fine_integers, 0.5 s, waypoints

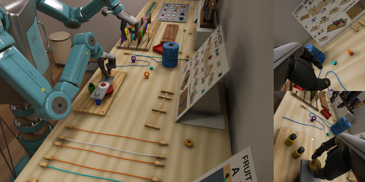R 400 3 88, 0 0 -100, 81 58 0, 7, tips 3 31 124, 27 61 126, 6 44 69. L 536 180 175, 0 0 -100, -95 30 0, 17, tips 15 -25 124, 15 -69 126, 7 -44 74. Base. Camera 376 -909 643, 14 79 -59, 98 -18 -1
40043,269,8794,14383,27905,33,685,276,3063,12444,2677,6056,12620,644,4439,6868,53626,18044,17461,18585,-25298,57,1682,1523,-2453,12428,1522,-6888,12578,655,-4382,7388,0,0,0

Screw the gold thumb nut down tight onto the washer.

40068,223,8769,14394,27896,12,3,1668,3650,12213,1680,5491,12307,643,4437,6791,53629,18029,17461,18585,-25298,55,1636,1551,-2515,12431,1509,-6871,12573,651,-4390,7408,3,-1,3
